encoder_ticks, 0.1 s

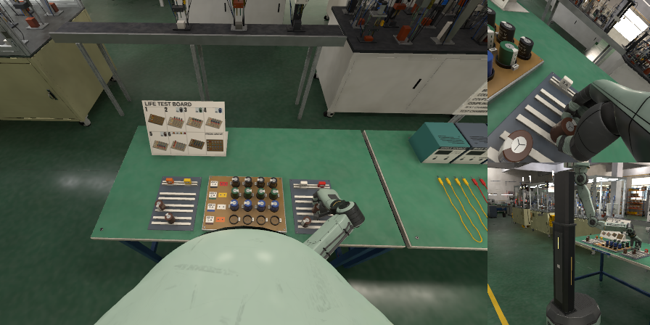R joints 51 12 76 30 -66 -56, 495 -341 57, -1 0 -100, 100 -3 -1, 26, tips 20 34 148, 31 80 150, 8 78 150, -14 49 74. Torso joints 809. Base. Head 0 55. Camera 102 0 978, 57 0 -82, 0 -100 0
2624,2185,2917,2386,1301,1410,26,20,34,148,31,80,150,8,78,150,-14,49,74,809,0,0,2048,2048,2674

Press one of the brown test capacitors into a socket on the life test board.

2623,2182,2942,2381,1284,1422,11,21,54,142,30,69,147,7,67,146,-14,49,72,809,0,0,2048,2048,2674
